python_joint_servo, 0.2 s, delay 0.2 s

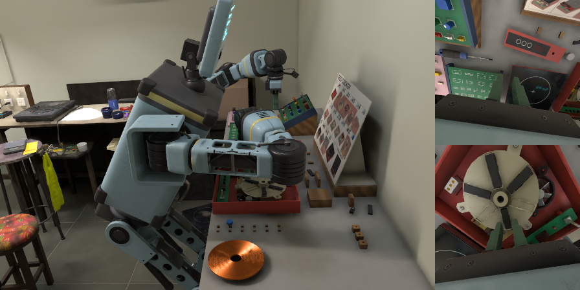R joints 118 16 -87 132 90 -94 145, 297 -27 71, 1 0 -100, -49 -87 0, 21. L joints 127 73 -74 117 102 -109 43, 414 372 191, 0 0 -100, -6 -100 0, 21. Torso joints 362. Base. Camera 324 -1150 673, -11 91 -39, 99 9 -7
right.servo_j([2.059, 0.287, -1.514, 2.298, 1.568, -1.635, 2.526])
right.gripper.move(0.021)
left.servo_j([2.209, 1.276, -1.287, 2.051, 1.788, -1.894, 0.751])
left.gripper.move(0.021)
torso.move(0.362)
base.move(0.000, 0.000, 0.000)

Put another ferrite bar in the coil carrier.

right.servo_j([2.122, 0.565, -1.422, 2.380, 1.696, -1.672, 2.338])
left.servo_j([2.142, 1.085, -1.304, 2.065, 1.704, -1.814, 0.599])
